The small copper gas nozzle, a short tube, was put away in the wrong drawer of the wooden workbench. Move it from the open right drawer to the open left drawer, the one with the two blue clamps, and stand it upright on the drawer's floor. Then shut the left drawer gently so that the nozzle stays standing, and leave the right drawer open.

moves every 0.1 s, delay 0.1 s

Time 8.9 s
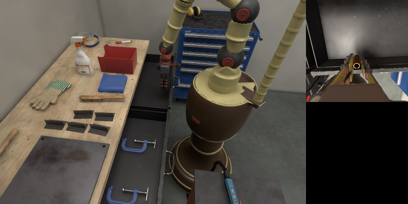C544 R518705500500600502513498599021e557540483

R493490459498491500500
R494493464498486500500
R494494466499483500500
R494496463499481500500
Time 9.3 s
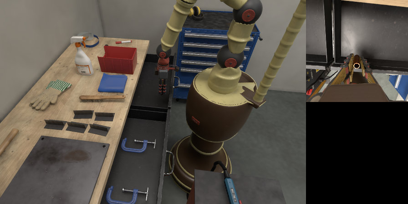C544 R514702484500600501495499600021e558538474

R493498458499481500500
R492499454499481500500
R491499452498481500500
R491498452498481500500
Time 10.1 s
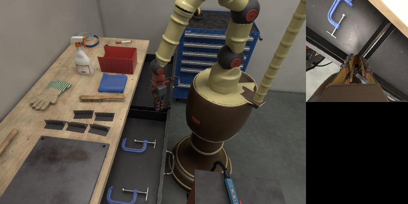C544 R506701444500600501442499581021e554540455

R491499452498481500500
R491499452498481500500
R492499452499481500500
R491498451499481500500
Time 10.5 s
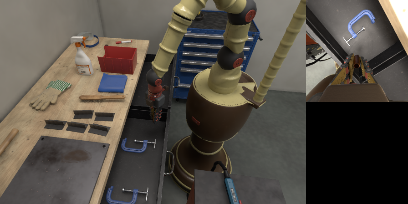C544 R502701423500600501422499562021e551542444

R491498451499481500500
R491499452499481500500
R492499452499481500500
R492499454498481500500
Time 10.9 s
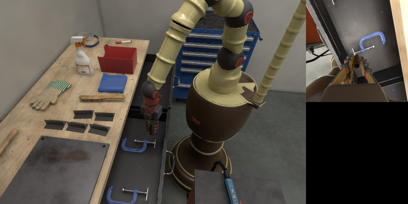C544 R498701403500600501407500538021e548546434

R493500458498482500500
R493504465499484500500
R494509470499488500500
R495521473499493501500
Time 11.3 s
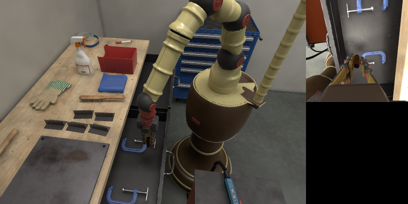C544 R494704387501600501401501515021e545551425

R496532475
R498537480
R499536486
R499531492
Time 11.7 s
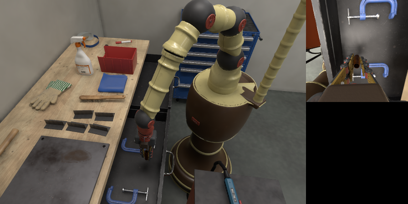C544 R492719378500600501401500513021e539563416

R500526497
R501519499
R502513500
R501505500
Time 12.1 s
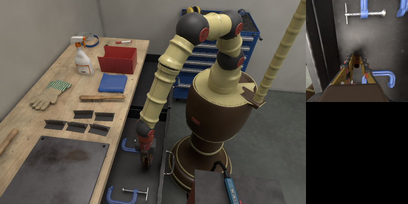C544 R492728377500600500401500513021e535570412

hold
hold
hold
R500499500
R500500500
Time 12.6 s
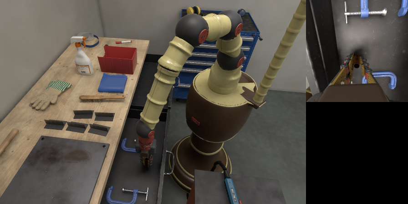C544 R492729377500600500401500513021e535570412

R501502500
R501503500
R501503500
R501498500
